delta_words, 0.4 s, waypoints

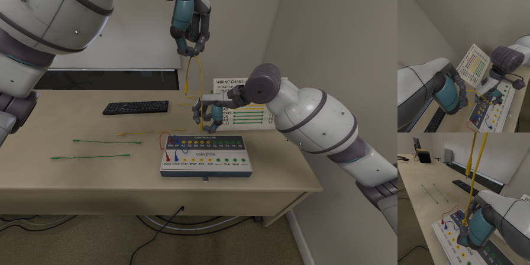R 10 372 400, -35 92 -21, -56 -2 83, 12, tips 24 35 133, 26 81 135, 9 54 93. L -15 130 418, 1 100 -1, -57 0 -82, 0, tips 24 -47 133, 28 -64 135, 9 -56 79. Base. Head 0 45. Camera 628, 0 71 71, 100 0 0

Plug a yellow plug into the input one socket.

R left 1 close 7t500504500i501494500m500500500 L right 0t501495497i501505497m500500500 B500500500
